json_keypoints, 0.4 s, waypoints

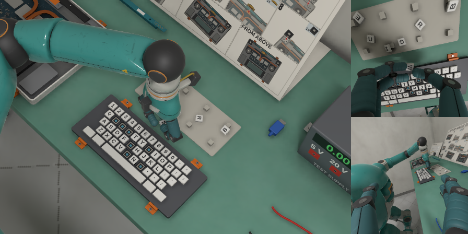R 347 -253 204, 3 99 -10, 95 -6 -31, 126, tips 0 -75 146, 12 74 147, -12 74 147. L 502 156 31, 1 0 -100, -28 -96 0, 6, tips 0 13 130, 12 -13 131, -12 -8 129. Base. Camera 72 -194 1083, 39 28 -88, 66 -75 5
{"right": {"points": [343.8, -372.5, 216.1, 277.8, -248.9, 226.8, 416.3, -257.4, 181.0], "thumb": [0.0, -74.9, 145.6], "index": [11.5, 73.6, 146.7], "middle": [-11.5, 73.6, 146.7]}, "left": {"points": [500.5, 155.8, 150.9, 497.9, 143.1, 30.8, 505.4, 168.5, 30.9], "thumb": [0.0, 13.4, 130.2], "index": [11.5, -12.7, 130.9], "middle": [-11.5, -7.7, 129.0]}, "base": [0.0, 0.0, 0.000]}

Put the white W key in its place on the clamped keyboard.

{"right": {"points": [343.8, -372.5, 216.2, 277.7, -249.0, 226.8, 416.2, -257.4, 181.0]}, "left": {"points": [481.5, 184.5, 150.5, 486.4, 175.9, 30.5, 478.5, 194.3, 30.5], "thumb": [0.0, 9.9, 128.4], "index": [11.5, -6.9, 128.0], "middle": [-11.5, -7.3, 128.9]}}
